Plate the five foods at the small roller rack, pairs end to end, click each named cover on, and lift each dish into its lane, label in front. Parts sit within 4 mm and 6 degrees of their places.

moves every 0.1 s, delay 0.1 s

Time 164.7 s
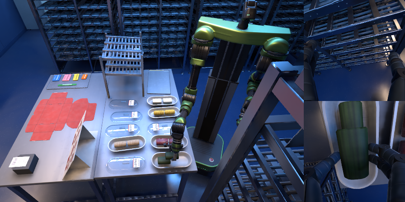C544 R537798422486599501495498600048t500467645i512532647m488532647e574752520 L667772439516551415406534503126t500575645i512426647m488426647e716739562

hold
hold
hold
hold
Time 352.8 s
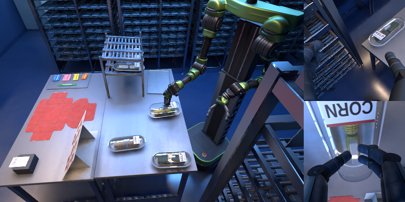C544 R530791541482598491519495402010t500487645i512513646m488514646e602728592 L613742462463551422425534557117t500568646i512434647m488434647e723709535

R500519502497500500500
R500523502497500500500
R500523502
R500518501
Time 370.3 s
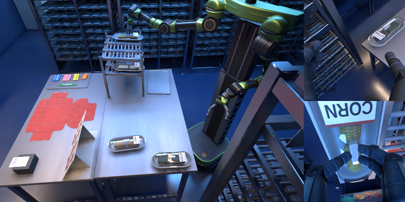C544 R441694694475596488512490401010t500487643i512514645m488514645e532659644 L612742463464550422425534557117t500568646i512434647m488434647e723709535

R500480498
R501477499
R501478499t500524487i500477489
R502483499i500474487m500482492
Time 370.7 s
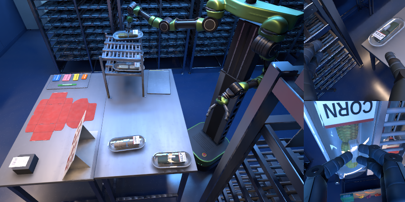C544 R440689694475596488512490401007t500489642i512515646m488511645e531655644 L612742463464550422425534557117t500568646i512434647m488434647e723709535

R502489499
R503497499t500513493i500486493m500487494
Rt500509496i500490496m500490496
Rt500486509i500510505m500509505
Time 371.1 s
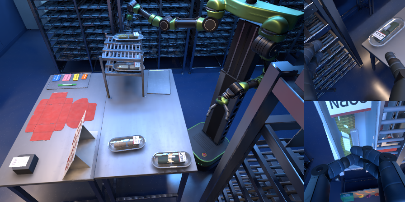C544 R440686694475596488512491401000t500501637i512502642m488502642e530654645 L612742463464550422425534557117t500568646i512434647m488434647e723709535

Rt500493505i500503502m500503502
Rt500489507i500508504m500508504
R504497499t500487503i500511502m500511502
R508492498500501498500t500481503i500518502m500518502
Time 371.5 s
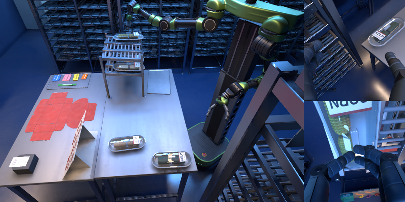C544 R440686694475596488512490401004t500489644i512510646m488510646e530654645 L612742463464550422425534557117t500568646i512434647m488434647e723709535

R512488498500501496500t500485501m500515501
R515486497499502495500
R515487497499502495500
R511490498
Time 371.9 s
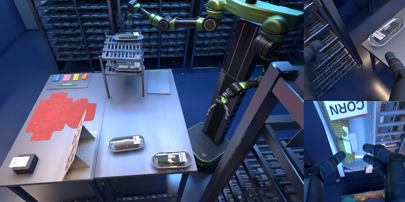C544 R444683693479597487510489401033t500474645i512524647m488524647e530653645 L612742463464551422425534557117t500568646i512434647m488434647e723709535

R507493499500500498500
hold
hold
hold
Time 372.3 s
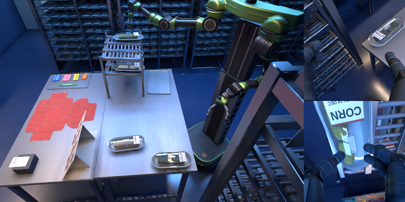C544 R445682693481597487510489401034t500474645i512525647m488525647e530653645 L612742463464550422425534557117t500568646i512434647m488434647e723709535

hold
R502499500
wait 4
R502499499
R502500499
hold
hold
hold
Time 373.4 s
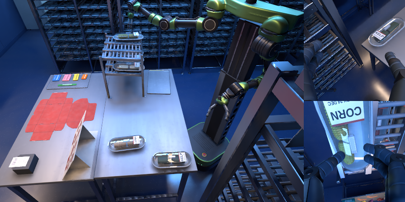C544 R445682693481597487510489401034t500474645i512525647m488525647e530653645 L612742463464550422425534557117t500568646i512434647m488434647e723709535

R499504499500497500500
R495510498500495500500
R493521498500493500500
R494528498500493500500
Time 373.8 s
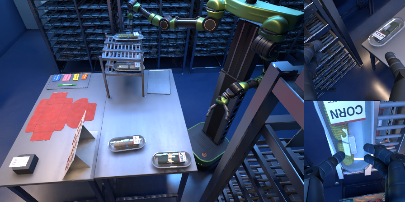C544 R443685693482597487514489402034t500474645i512525647m488525647e530652644 L612742463463550422425534557117t500568646i512434647m488434647e723709535

R496529498500494500500
R499524499
R501514499
hold
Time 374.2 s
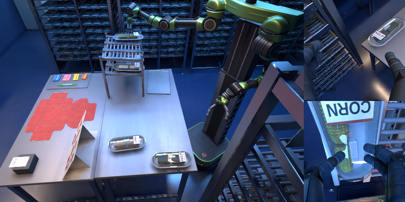C544 R442694693483597486519489402033t500474645i512525647m488525647e530654644 L612742463463550422425534557117t500568646i512434647m488434647e723709535

hold
Rt500503500i500496500m500495500
Rt500511500i500488500m500488500
Rt500511500m500488500
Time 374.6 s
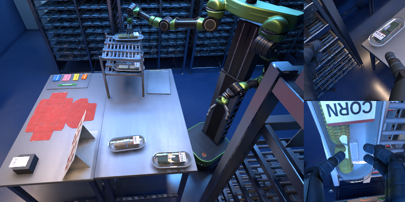C544 R442694693482597486519490402028t500476645i512521647m488521647e530654644 L612742463463551422425534557117t500568646i512434647m488434647e723709535

Rt500512500i500490500m500494500
Rt500505500i500500499m500499500
Rt500500499i500499499m500498499
Rt500510496i500489496m500488496
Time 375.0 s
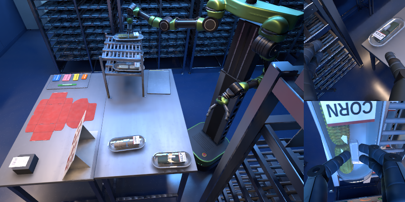C544 R442694693482597486519489402014t500485645i512516647m488516647e530655644 L612742463463550422425534557117t500568646i512434647m488434647e723709535

Rt500520490i500480493m500480492
Rt500528484i500476489m500475488
Rt500527485m500477489
Rt500525486i500479490
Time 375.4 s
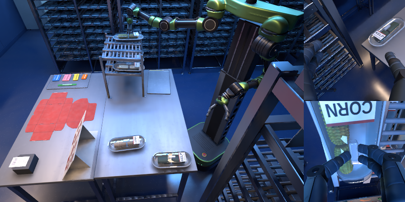C544 R442694693483597486519489402010t500487644i512513646m488513646e530655644 L612742463464550422425534557117t500568646i512434647m488434647e723709535

Rt500524487m500478490
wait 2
R502498500
R502497500
R502495500
R502493500
R502490499
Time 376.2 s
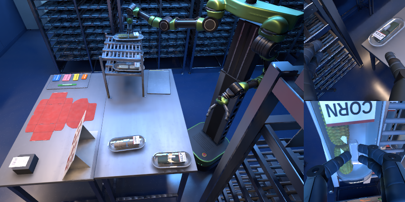C544 R442694693483597485519489402010t500487644i512513646m488513646e530654644 L612742463464550422425534557117t500568646i512434647m488434647e723709535

R503489499
R503490499t500523488m500479490
hold
R503493499
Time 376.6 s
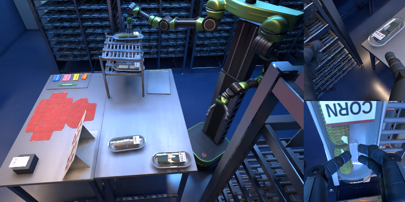C544 R442692693483597485519489402010t500486644i512513646m488513646e530654644 L612742463464550422425534557117t500568646i512434647m488434647e723709535

hold
hold
hold
hold
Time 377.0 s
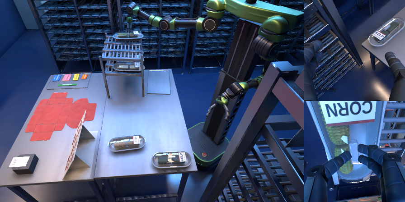C544 R442691693483597485519489402010t500486644i512513646m488513646e530653644 L612742463464550422425534557117t500568646i512434647m488434647e723709535

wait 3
R503494499
R503490499
R503482499
R504475500
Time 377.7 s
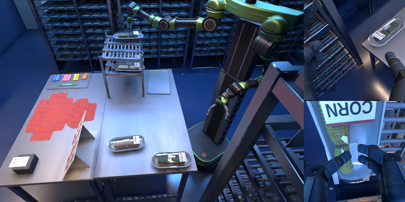C544 R442690693483597485519489402010t500486644i512513646m488513646e530653644 L612742463464550422425534557117t500568646i512434647m488434647e723709535

R508468502
R514464505
R526465512
R537468519501501500500
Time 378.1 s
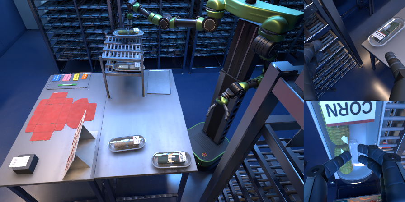C544 R444681694483597486519489402010t500486644i512513646m488513646e530651646 L612742463464551422425534557117t500568646i512434647m488434647e723709535

R543475523
R544481522
R538486519
R532489515
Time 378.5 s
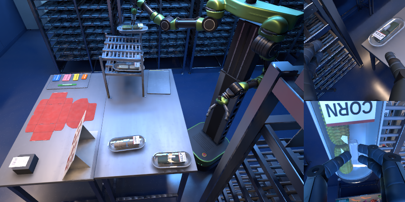C544 R456674701482598487518490402010t500486644i512513646m488513646e535658651 L612742463464550422425534557117t500568646i512434647m488434647e723709535

R523492510500500500500
R516493506
R510495503
hold
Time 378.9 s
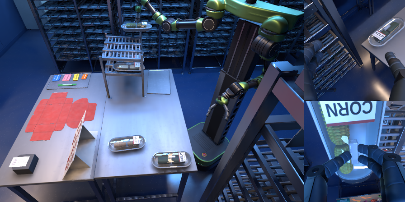C544 R463672704482597486518490402010t500486644i512513646m488513646e537660653 L612742463464550422425534557117t500568646i512434647m488434647e723709535

hold
hold
hold
R505497501
R508497503501500500500
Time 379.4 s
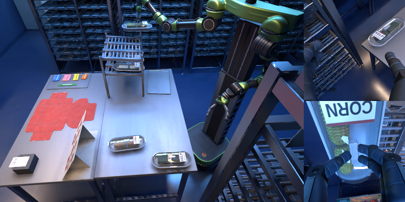C544 R464672705482597486518490402010t500486644i512513646m488513646e538661653 L612742463464550422425534557117t500568646i512434647m488434647e723709535

R515495506
R522493509
R532491513501500501500
R540491517
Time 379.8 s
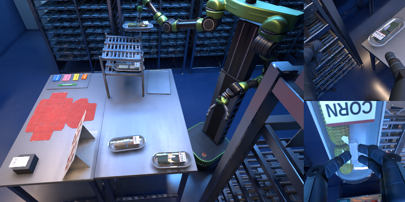C544 R469670708482598487518491402010t500486644i512513646m488513646e540663655 L612742463464551422425534557117t500568646i512434647m488434647e723709535

R551493520501501500500
R559495522501501500500
R566499522501501500500
R569504519501501500500
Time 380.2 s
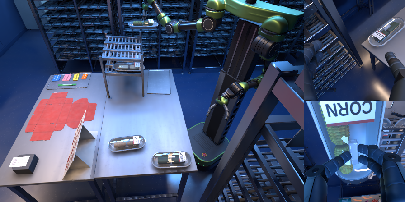C544 R486670715482598489517492402010t500486644i512513646m488513646e548671660 L612742463464550422425534557117t500568646i512434647m488434647e723709535

R570510514501501500500
R570518508
R567526499501501500500
R563533491
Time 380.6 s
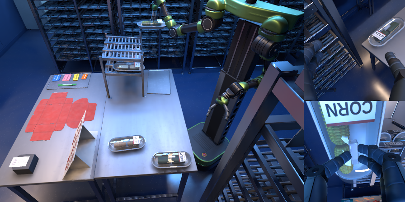C544 R506674718481598490516493402010t500486644i512513646m488513646e559683663 L612742463464550422425534557117t500568646i512434647m488434647e723709535

R556539482501501499500
R550543474500501499500
R542547466500501499500
R536549460500501499500
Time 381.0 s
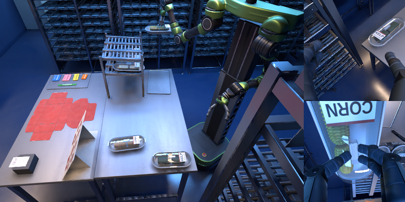C544 R525689712481598491515494401010t500486644i512513646m488513646e571700656 L613742463464550422425534557117t500568646i512434647m488434647e723709535

R529549455500501499500
R524549451
R520548448500501499500
R516547446t500522489m500478489
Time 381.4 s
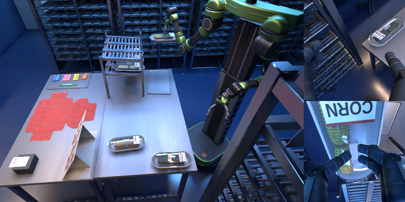C544 R533704699482598491514494401010t500486644i512513646m488513646e581715640 L613742463464550422425534557117t500568646i512434647m488434647e723709535

R513546445499501499500
R510545444
R507544442
R505542441
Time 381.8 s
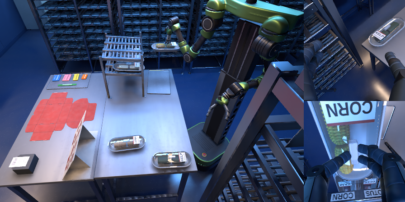C544 R536719681483598491512493401010t500486644i512513646m488513646e593724621 L613742463464550422425534557117t500568646i512434647m488434647e723709535

R504541440
R503540440499501499500
R501540439
R500539439
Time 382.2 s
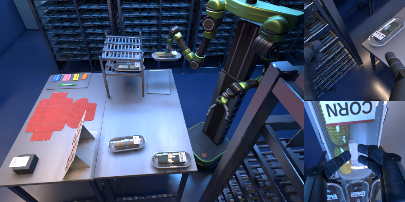C544 R537735659483598491512493401010t500486644i512513646m488513646e606728606 L613742463464550422425534557117t500568646i512434647m488434647e723709534

R499538438
R498537438
R497537437
R495536437499501500500
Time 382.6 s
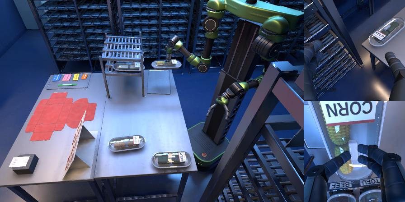C544 R536747642484598491511492401010t500486644i512513646m488513646e620728599 L613742463464550422425534557117t500568646i512434647m488434647e723709534

R495536437
R494535437
R493535437
R492534436499500499500
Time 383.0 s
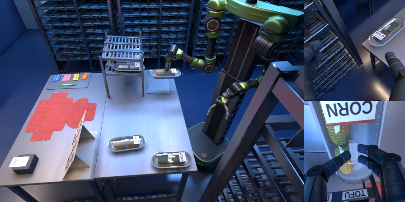C544 R533761618484598491510492401010t500486644i512513646m488513646e627727601 L613742463463550422425534557117t500568646i512434647m488434647e723709535

R492533436
R491532436
R491531437
R490529439
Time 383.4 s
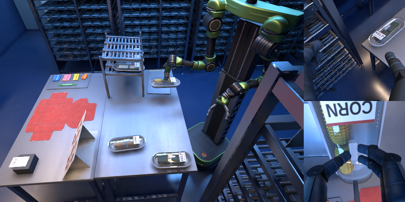C544 R531770600485598491510492401010t500486644i512513646m488513646e624728604 L613742463463550422425534557117t500568646i512434647m488434647e723709535

R491525444499501500500
R492522450
R494517459
R495514467
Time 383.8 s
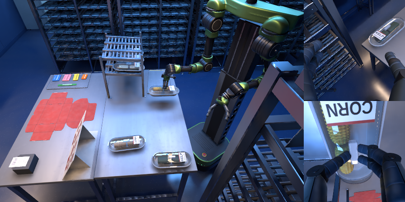C544 R528780582484598490510492401010t500486644i512513646m488513646e616728604 L613742463464551422425534557117t500568646i512434647m488434647e723709535

R497509477
R498505485
R500502492
hold
